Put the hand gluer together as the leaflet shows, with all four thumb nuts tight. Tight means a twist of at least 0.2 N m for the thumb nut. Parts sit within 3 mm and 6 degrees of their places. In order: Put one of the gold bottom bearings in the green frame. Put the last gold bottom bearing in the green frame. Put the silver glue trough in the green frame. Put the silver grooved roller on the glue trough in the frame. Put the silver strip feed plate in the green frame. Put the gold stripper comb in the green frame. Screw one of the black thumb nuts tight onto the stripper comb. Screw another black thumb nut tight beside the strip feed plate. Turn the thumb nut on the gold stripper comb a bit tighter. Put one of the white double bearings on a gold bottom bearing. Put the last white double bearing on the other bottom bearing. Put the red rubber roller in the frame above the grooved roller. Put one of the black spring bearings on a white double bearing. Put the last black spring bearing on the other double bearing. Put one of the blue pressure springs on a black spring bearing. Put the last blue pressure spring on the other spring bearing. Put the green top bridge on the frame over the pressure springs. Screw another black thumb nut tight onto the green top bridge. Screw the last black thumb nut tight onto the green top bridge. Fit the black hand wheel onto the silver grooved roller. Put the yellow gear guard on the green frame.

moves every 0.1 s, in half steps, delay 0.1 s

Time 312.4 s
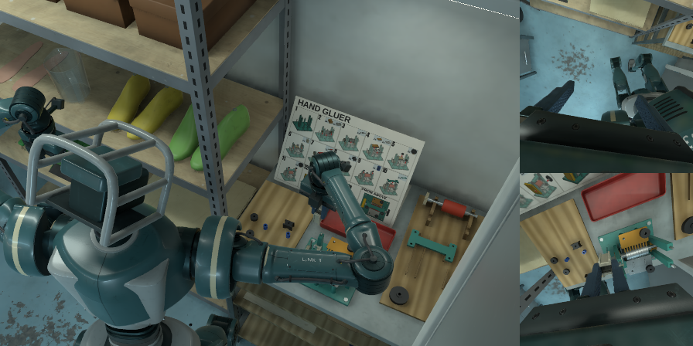C552 R539806447500600495585497447019e552747375 L372748453497600499587502450110e303726447

R548498440500492500500
R548500440500492500500
R548500440500492500500
R549498442500492500500
R550500446500494500500
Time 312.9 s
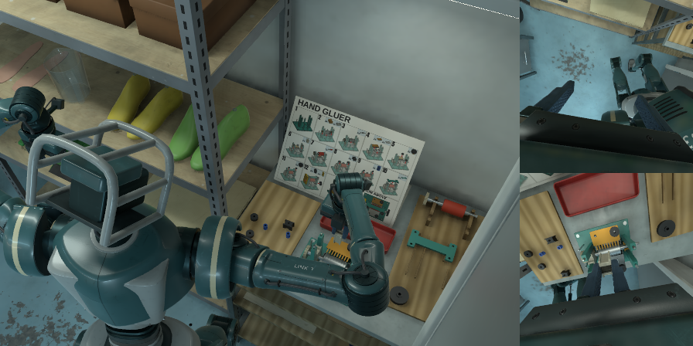C552 R552806431501600495589497454019e544735359 L372748453497600499587502450110e303726447

R542504459
R533510474
R519514489
R506514495
R500516500
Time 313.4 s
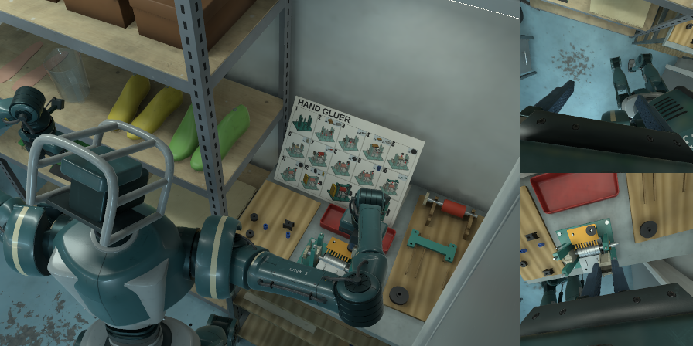C552 R561808423501600495590497456019e542732356 L372748453497600499587502450110e303726447

R500514500
R500508500
hold
hold
hold
R500502500
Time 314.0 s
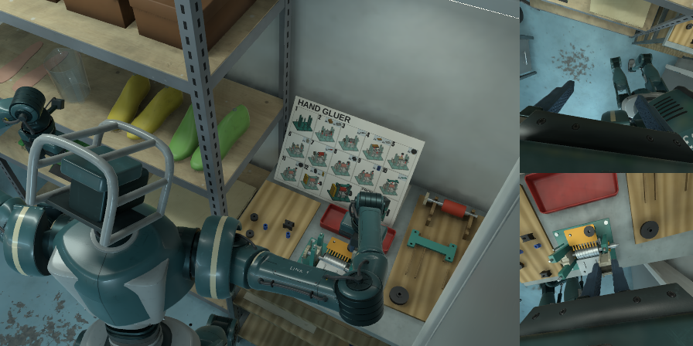C552 R561811423501600495590497456019e542733356 L372748453497600499587502450110e303726447

R500506497
R501506494500502500500
hold
R500502500
R500506500
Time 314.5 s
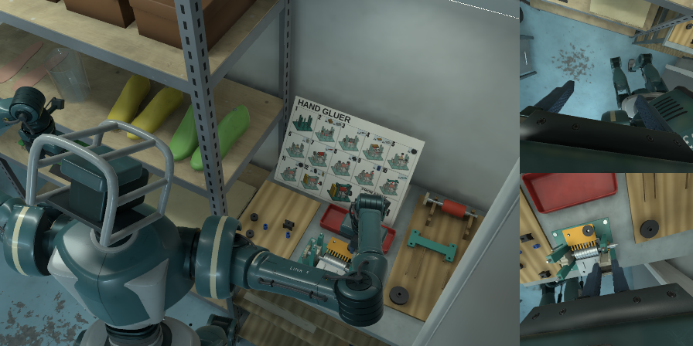C552 R561812422501600495589497455019e542733356 L372748453497600499587502450110e303726447

R500510500
R500510500
R500510500
R500512500
R500512500
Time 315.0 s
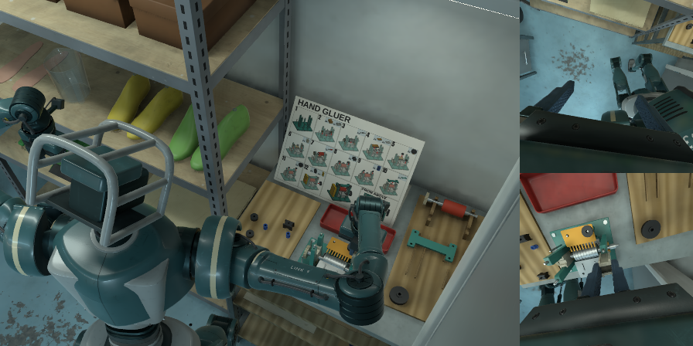C552 R561815422501600495589497455019e543733357 L372748453497600499587502450110e303726447

R499512498
R499512498
R500512500
R500512500
R500510500
